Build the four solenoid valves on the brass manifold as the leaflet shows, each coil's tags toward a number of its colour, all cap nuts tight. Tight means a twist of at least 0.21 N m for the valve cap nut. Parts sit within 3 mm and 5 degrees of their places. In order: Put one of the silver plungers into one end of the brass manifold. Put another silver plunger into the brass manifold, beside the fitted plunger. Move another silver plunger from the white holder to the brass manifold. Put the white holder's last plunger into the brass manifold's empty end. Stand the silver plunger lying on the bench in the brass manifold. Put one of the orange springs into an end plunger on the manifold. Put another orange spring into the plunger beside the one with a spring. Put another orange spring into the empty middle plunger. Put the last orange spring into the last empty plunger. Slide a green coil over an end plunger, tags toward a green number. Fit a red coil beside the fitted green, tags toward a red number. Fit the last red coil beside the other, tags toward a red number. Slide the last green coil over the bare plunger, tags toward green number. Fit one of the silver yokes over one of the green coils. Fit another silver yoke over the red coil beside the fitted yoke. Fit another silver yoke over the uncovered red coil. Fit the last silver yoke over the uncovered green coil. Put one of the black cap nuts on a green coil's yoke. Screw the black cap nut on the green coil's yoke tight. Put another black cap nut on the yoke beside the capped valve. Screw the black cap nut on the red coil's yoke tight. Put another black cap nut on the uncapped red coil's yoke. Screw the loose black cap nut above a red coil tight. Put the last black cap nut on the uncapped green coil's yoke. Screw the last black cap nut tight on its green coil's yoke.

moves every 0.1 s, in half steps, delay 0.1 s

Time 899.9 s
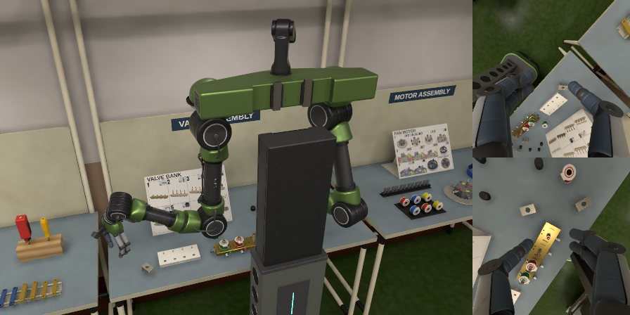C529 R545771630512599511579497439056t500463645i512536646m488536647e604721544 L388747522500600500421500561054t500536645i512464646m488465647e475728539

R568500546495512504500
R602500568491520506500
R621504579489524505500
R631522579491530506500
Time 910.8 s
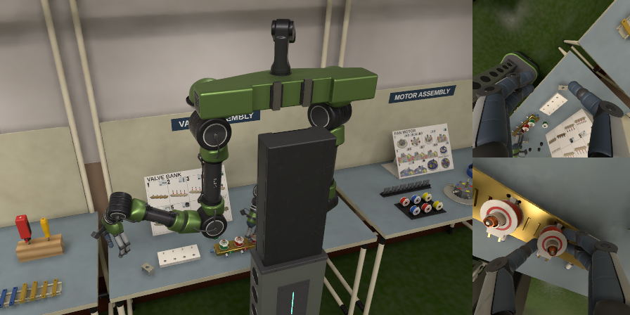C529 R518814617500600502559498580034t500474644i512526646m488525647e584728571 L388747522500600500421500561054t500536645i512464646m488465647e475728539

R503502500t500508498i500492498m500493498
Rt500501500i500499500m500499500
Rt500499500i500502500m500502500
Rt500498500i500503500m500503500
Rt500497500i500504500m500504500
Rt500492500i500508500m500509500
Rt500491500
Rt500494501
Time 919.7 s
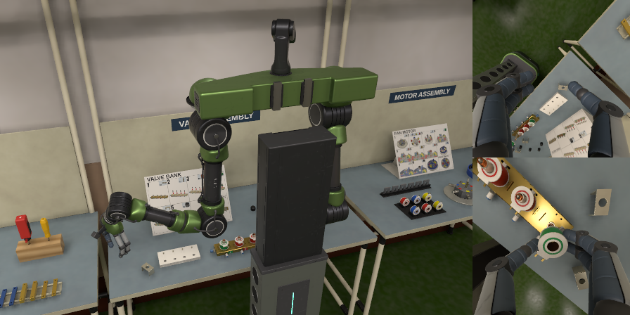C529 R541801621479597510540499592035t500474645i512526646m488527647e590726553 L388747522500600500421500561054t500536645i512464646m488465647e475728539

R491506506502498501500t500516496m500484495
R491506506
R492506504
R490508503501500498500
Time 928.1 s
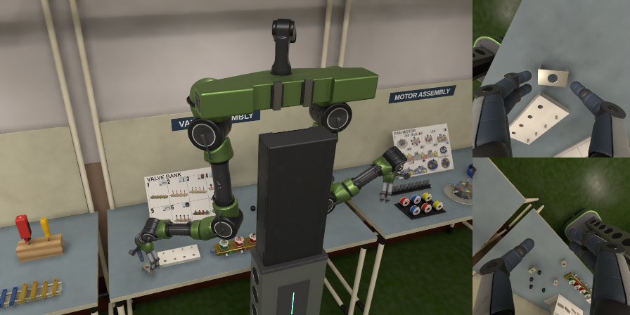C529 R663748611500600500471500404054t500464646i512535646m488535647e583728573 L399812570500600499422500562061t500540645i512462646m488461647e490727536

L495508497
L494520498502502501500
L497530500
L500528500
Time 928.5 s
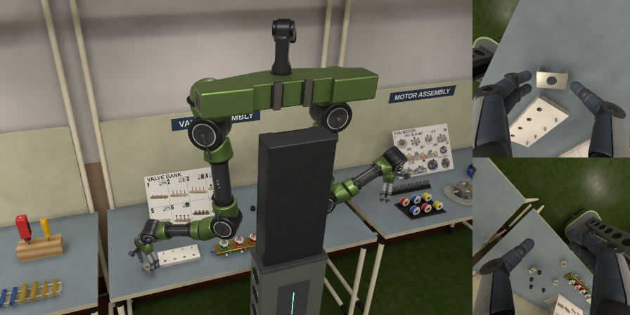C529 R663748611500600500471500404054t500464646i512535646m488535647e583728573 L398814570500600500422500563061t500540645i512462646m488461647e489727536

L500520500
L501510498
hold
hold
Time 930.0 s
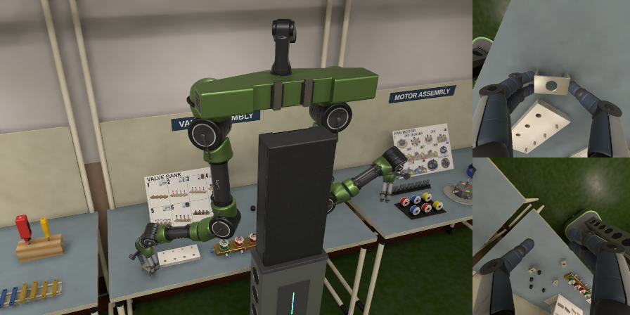C529 R663748611500600500471500404054t500464646i512535646m488535647e583728573 L398818570500600500422500563047t500532645i512468646m488468646e488728536

Lt500475492i500521494m500522494
Li500521495
L500494500
L498486499
L503468500501512498500
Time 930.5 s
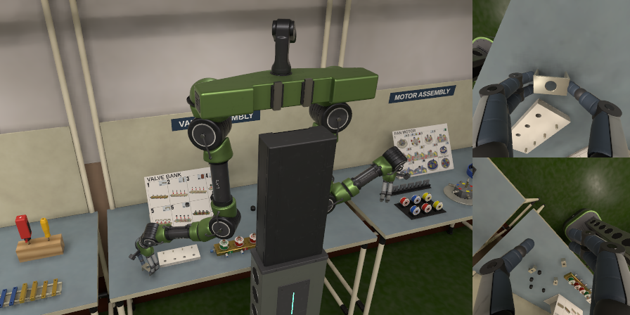C529 R663748611500600500471500404054t500464646i512535646m488535647e583728573 L398817570500600500422500563046t500531644i512468646m488468646e488728536

L507446500502534497500
L515432503503554495500
L524430507505568493500
L535440513506574492500
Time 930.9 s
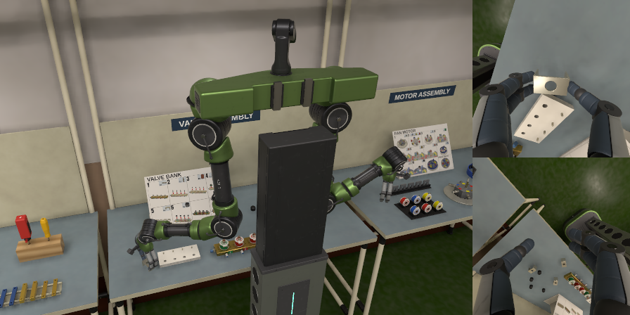C529 R663748611500600500471500404054t500464646i512535646m488535647e583728573 L400808571502600501438500578046t500531644i512468646m488468646e490727536

L542452517504576491500
L546466518504578491500
L549476520503578490500
L553484523503576490500
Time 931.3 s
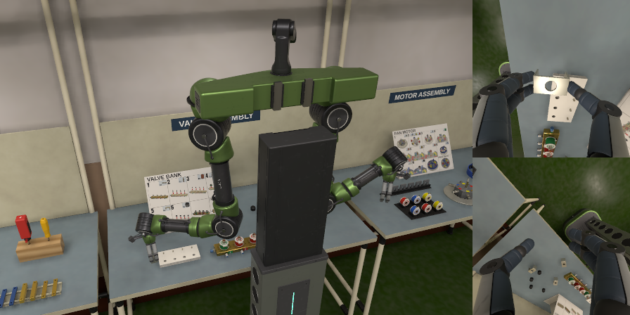C529 R663748611500600500471500404054t500464646i512535646m488535647e583728573 L406800573506600501474500597046t500531644i512468646m488468646e490727537

L555488522501576488500
L574494531498572486500
L600498542496566482500
L624500554494560481500
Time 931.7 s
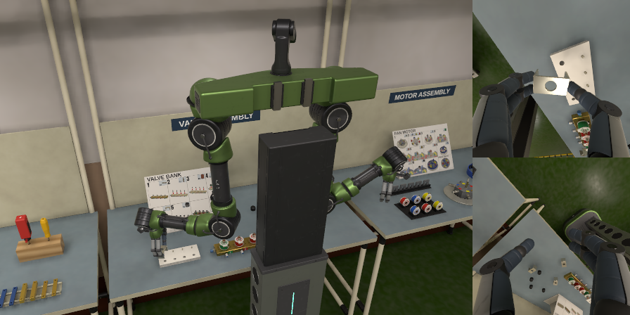C529 R663748611500600500471500404054t500464646i512535646m488535647e583728573 L419798579513599496525500597046t500531644i512468646m488468646e488728535

L633498558493562483500
L636496558495564487500
L636496558496568492500
L639498557499570494500
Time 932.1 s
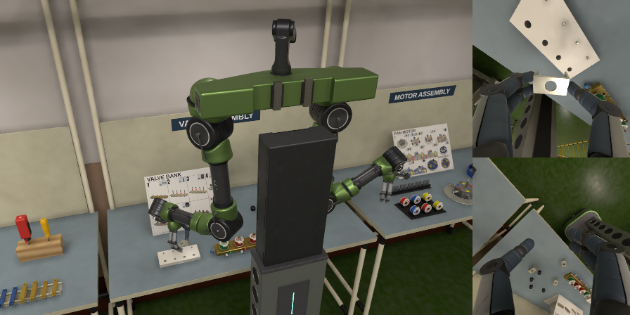C529 R663748611500600500471500404054t500464646i512535646m488535647e583728573 L442798589518597486560501580046t500531644i512468646m488468646e488727530

L639500557500570497500
L637500556500568497500
L633502555500566497500
L618506548501552496500
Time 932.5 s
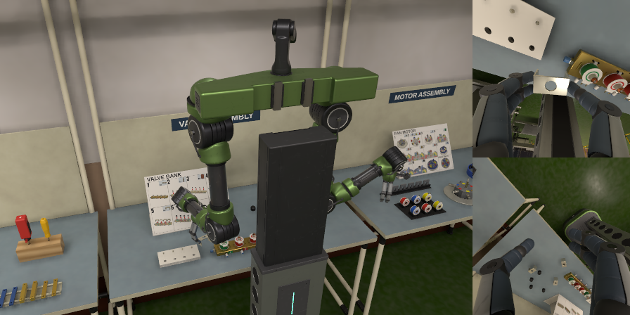C529 R663748611500600500471500404054t500464646i512535646m488535647e583728573 L463797598511597479585502552046t500531644i512468646m488468646e484727527

L592514536502530497500
L561518521
L532516510
L513510502
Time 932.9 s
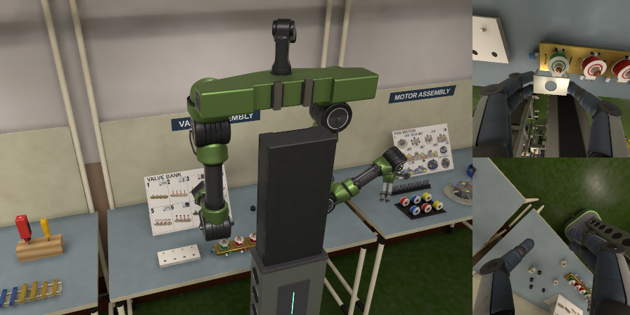C529 R663748611500600500471500404054t500464646i512535646m488535647e583728574 L481799605507597477595501530046t500531644i512468646m488468646e479728530

hold
L501502498
hold
hold
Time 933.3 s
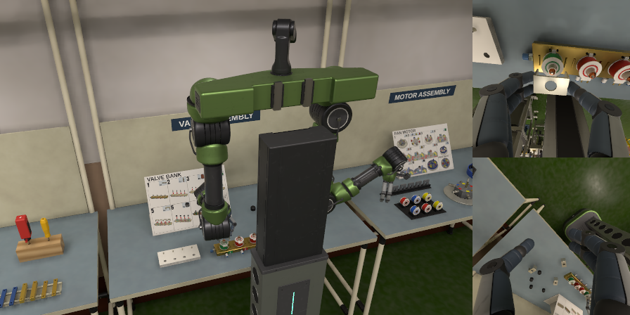C529 R663748611500600500471500404054t500464646i512535646m488535647e583728573 L482801605507597477595500531046t500531644i512468646m488468646e479728530

hold
L498502499
L498508499498500499500
L500512500
L500514500497500500500
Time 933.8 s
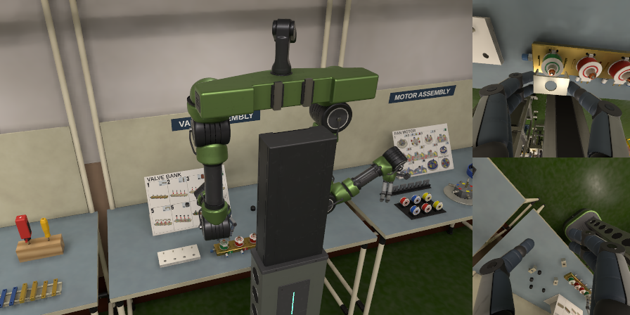C529 R663748611500600500471500404054t500464646i512535646m488535647e583728574 L482801605508597477595500531046t500531644i512468646m488468646e479728531

L500512500
L501512498497500500500
L501512498
L500514500497502500500
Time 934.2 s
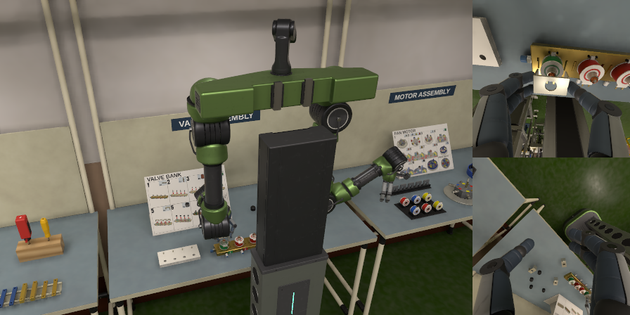C529 R663748611500600500471500404054t500464646i512535646m488535647e583728574 L483804606507597475595501531046t500531644i512468646m488468646e479728532

L500514500
L500514500t500476493i500522494
L500514500497500500500
L500512500
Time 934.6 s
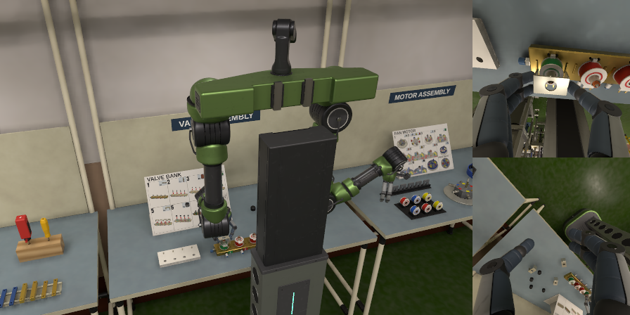C529 R663748611500600500471500404054t500464646i512535646m488535647e583728573 L483806606507596474595501530046t500531644i512468646m488468646e478728534

L499510502
L497510500
L497510500
L497508498
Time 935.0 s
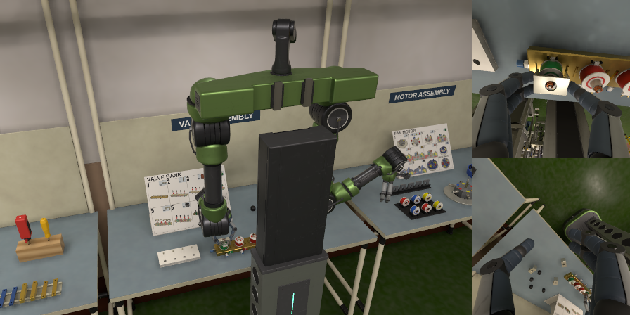C529 R663748611500600500471500404054t500464646i512535646m488535647e583728573 L483809606507596473595502530046t500531644i512468646m488468646e478728536

L499506494
L500502493
L501502491
L503500492503500500500
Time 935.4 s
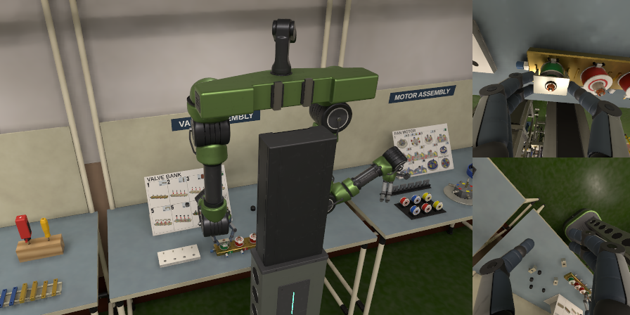C529 R663748611500600500471500404054t500464646i512535646m488535647e583728573 L482810606507596473595502530046t500531644i512468646m488468646e478728536

L505500493504500501500
L505502493510500503500
L503502492517500504500
L501502491521500508500
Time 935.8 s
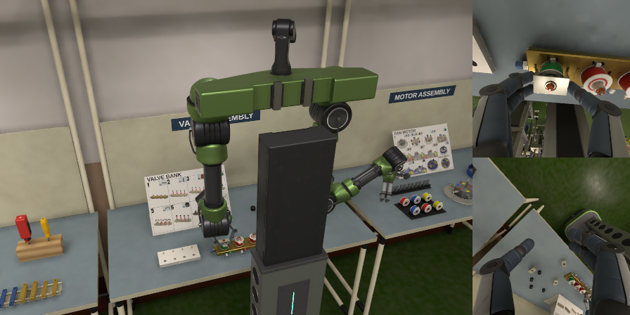C529 R663748611500600500471500404054t500464646i512535646m488535647e583728574 L483810606506597476595501530046t500531644i512468646m488468646e478728534

L500504493524500507500
L499504494521500508500
L501506496520500507500
L500508497515500506500
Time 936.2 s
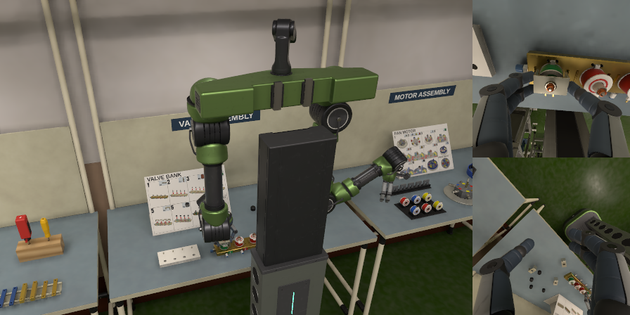C529 R663748611500600500471500404054t500464646i512535646m488535647e583728574 L483811606502599489595502530046t500531644i512468646m488468646e480727526

L498508499510500503500
L498508499
hold
hold
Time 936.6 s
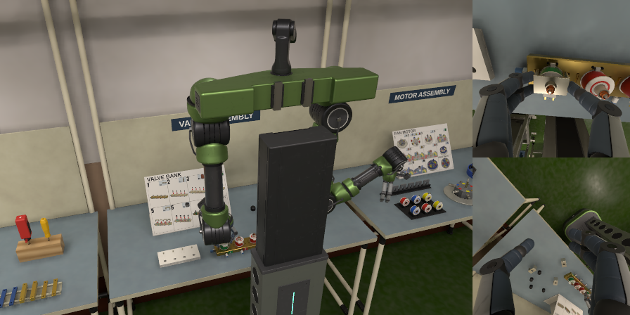C529 R663748611500600500471500404054t500464646i512535646m488535647e583728573 L483812606500600496595502530046t500531644i512468646m488468646e480727523

L498500499
hold
hold
hold
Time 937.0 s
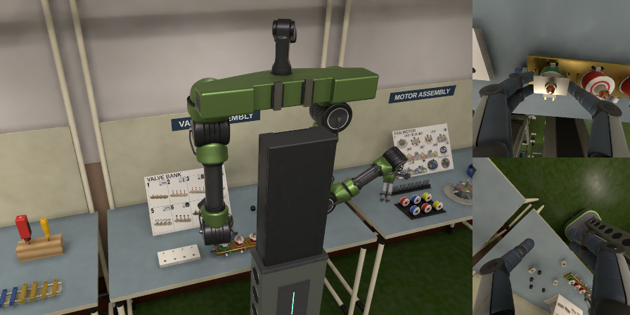C529 R663748611500600500471500404054t500464646i512535646m488535647e583728573 L483812606500600496595502530046t500531644i512468646m488468646e480727523

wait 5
R493506520502494501500t500496500i500504500m500503500 Lt500487497i500512497m500512497
R487512542502486501500 L498498499t500499500i500501500m500501500
R477524567502480501500m500503500 L500492500t500501500i500499500m500499500
R466532582503476500500 L500484500t500502500i500497500m500497500
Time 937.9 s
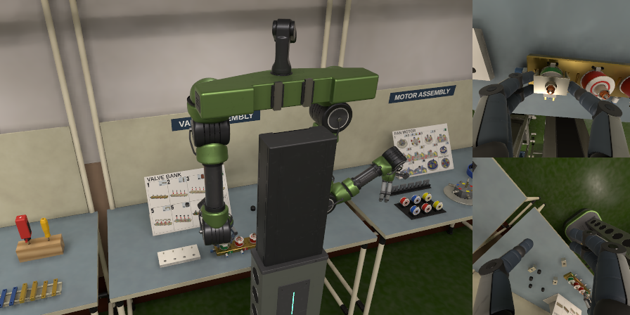C529 R662749614499600501474500403058t500462646i512537646m488537647e583728574 L483812606500600496595502530048t500532644i512468646m488468646e480727523

R453540590504474501500 L502472501t500503500i500497500m500497500
R445542591504472501500 L500460500t500503500i500496500m500496500
R439544589503472502500 L497438500t500503500
R434544586503472502500 L493414503500498500500t500503500
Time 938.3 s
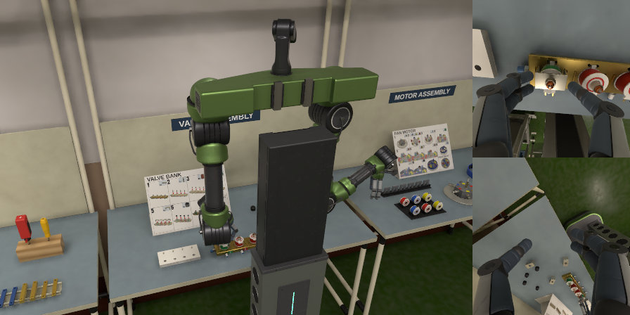C529 R655755630499600501489501401061t500460646i512538646m488538647e582728573 L483808606500600496595502530054t500536645i512464646m488464647e480726521

R429542582503472502500 L484386501502496501500t500502501
R425542577504472501500 L473364496502494501500
R420542573504472501500 L459358485502492501500
R416542570503472502500 L446360476500490500500t500501500
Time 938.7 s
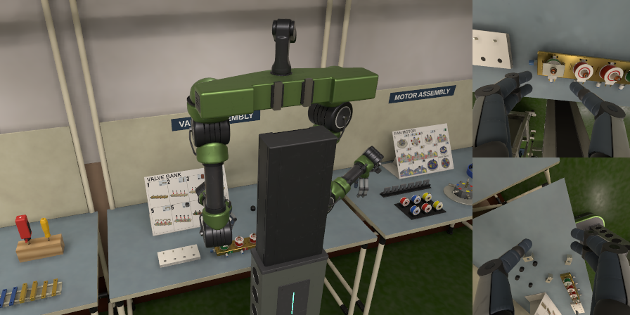C529 R643763645498600502507502400061t500460646i512538646m488538647e581728573 L481790606499600497595502532059t500538645i512462646m488462647e482726518

R412540565503472502500 L433366467502480501500
R408538560502472501500 L422372464503472502500
R406540553502472501500 L411382463505462503500
R400540547502474501500 L399394462507456505500
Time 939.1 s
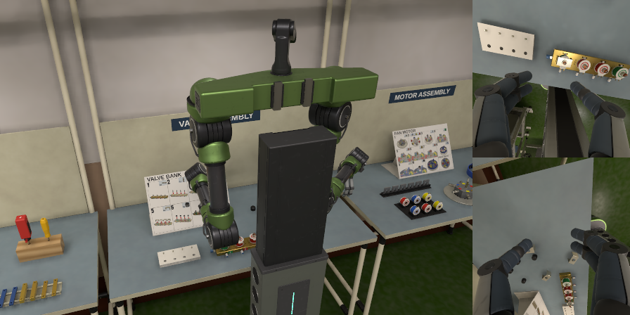C529 R626772658497600502526503403061t500460646i512538646m488538646e581728572 L468763601499600500589501545060t500539645i512462646m488462647e488725517

R399542538502474501500 L385412457507450505500
R395542533502474501500 L380428448507446507500
R394544528502472501500 L378446433505440506500
R393546522502472501500 L383458416504434505500
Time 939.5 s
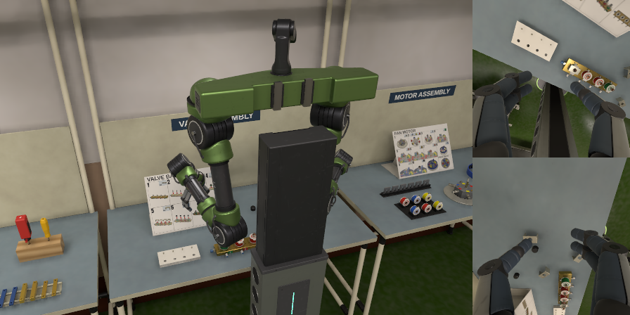C529 R608779666497600501541503409061t500460646i512538646m488538646e581728571 L448747594496600504572500570060t500539645i512462646m488462647e494725524

R392546514502472501500 L392474396500428503500
R392546507502474501500 L404488380500424500500
R392546499502474501500 L422502368498422496500
R393548495502472501500 L433510364497422493500
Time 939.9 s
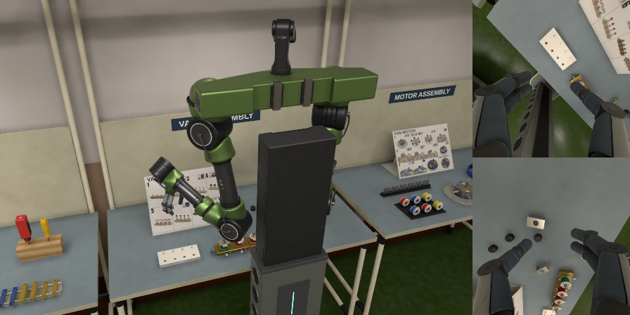C529 R591787669497600501554503416061t500460646i512538646m488538647e581728570 L431743579495600504541499591060t500539645i512462646m488462647e498725531

R393546488500472500500 L432512368497424493500
R394546480500472500500 L423512371497426493500
R394544473500472500500 L412510378496434495500
R394544469500472500500 L406506384497438498500
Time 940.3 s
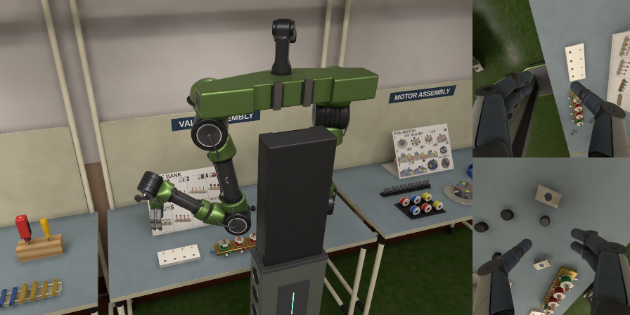C529 R572795667497600500568502427061t500460646i512538646m488538646e582728569 L419745556498600502496498600060t500539645i512462646m488462647e498726540

R397544461501472498500 L410502396497436500500
R401544456501472498500 L415500405497428500500
R410542450501474498500 L421500414497424500500
R420538450500476500500 L423502418497424500500
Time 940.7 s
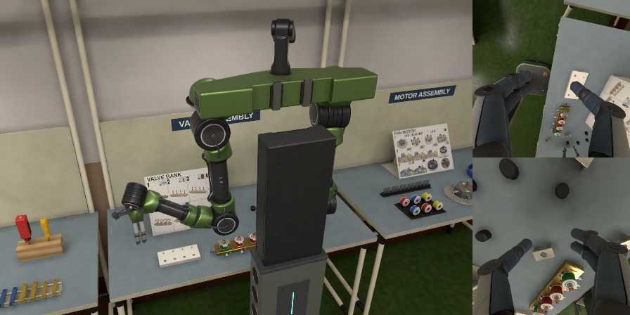C529 R553804661499600500580501439061t500460646i512538646m488538646e583728568 L403745537500600501457499590060t500539645i512462646m488462647e485728542

R435532456500480500500 L430504426499434502500
R453524466500484500500 L441504438499448502500
R473518479 L463502459499468502500
R490510490
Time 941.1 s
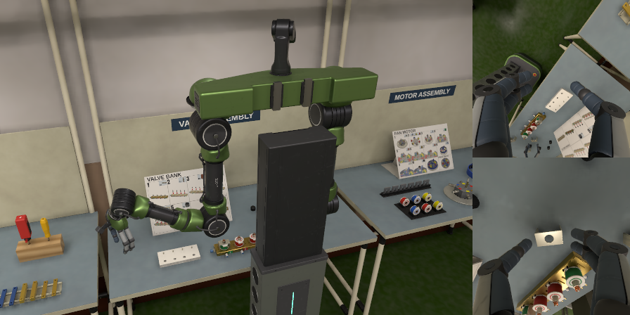C529 R541810654500600500587500450061t500460646i512538646m488538646e584728568 L391746524500600500425500566060t500539645i512462646m488462647e476728539

R498506499500498503500 L496500492
hold
R503500500
R501498498500500500500
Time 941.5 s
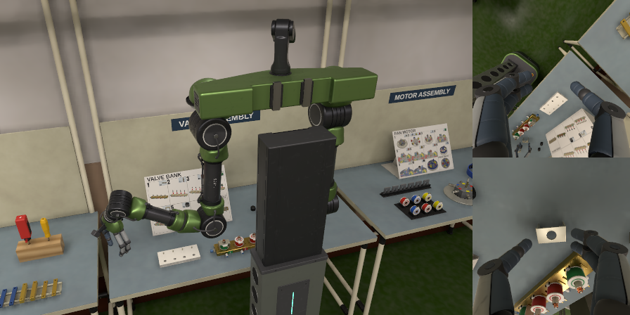C529 R539811653500600500588500452061t500460646i512538646m488538647e584728568 L388746522500600500421500561060t500539645i512462646m488462647e474728539

R501498498
hold
R503502500
R504520501
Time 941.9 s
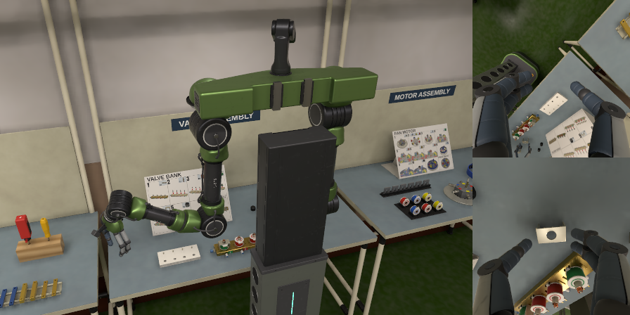C529 R539811653500600500588500452061t500460646i512538646m488538647e584728568 L388746522500600500421500561060t500539645i512462646m488462647e475728539

R506538502500502500500
R504538501
R502524501
R502510501
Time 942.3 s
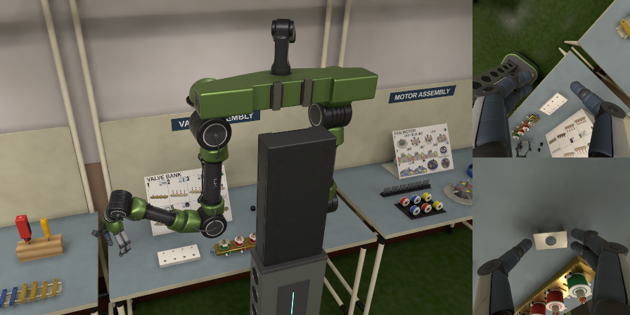C529 R540816653500600500588500452061t500460646i512538646m488538646e584728570 L388746522500600500421500561060t500539645i512462646m488462647e475728539

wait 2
R501498498
hold
Rt500504500i500496500m500496500
Rt500505500i500495500m500495500
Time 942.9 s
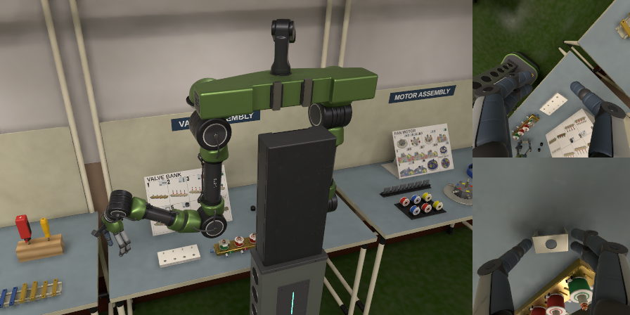C529 R540818653500600500587500451061t500460646i512538646m488538647e583728570 L388746522500600500421500561060t500539645i512462646m488462647e475728539

Rt500505500i500495500m500495500
Rt500505500i500495500m500495500
Rt500505500i500495500m500495500
Rt500501500i500495500m500499500
Rt500506498i500496499m500496499
Rt500516496i500489498m500488498
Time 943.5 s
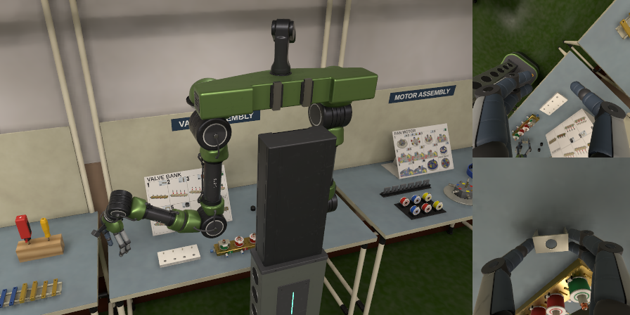C529 R540818653500600500587500452049t500466646i512532647m488533647e583728570 L388746522500600500421500561060t500539645i512462646m488462647e475728539

Rt500526492i500482496m500481496
Rt500526492i500480495m500479495
Rt500526491i500479494m500478494
Rt500525492i500478494
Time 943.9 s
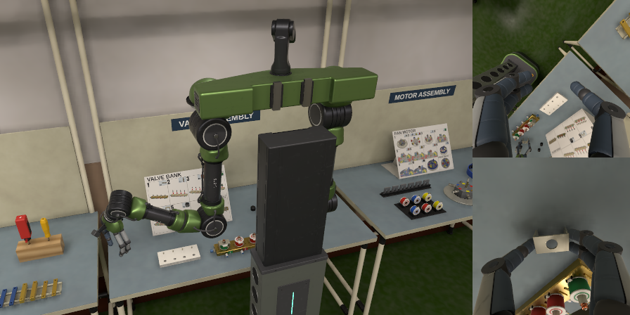C529 R540818653500600500587500452046t500469645i512532646m488532647e583728570 L388746522500600500421500561060t500539645i512462646m488462647e475728539

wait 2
R503490500
R502476497500498500500
R497448490503490500500
R488424479507482497500
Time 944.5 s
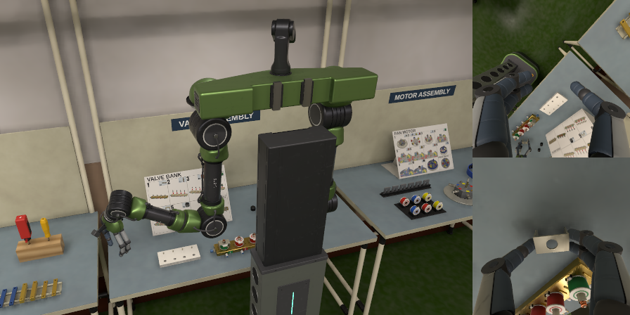C529 R540816653500600500588500452046t500469645i512532646m488532647e584728570 L388746522500600500421500561060t500539645i512462646m488462647e475728539

R466412451510468497500
R443416422513456495500
R421438397513446495500
R409462383515442496500
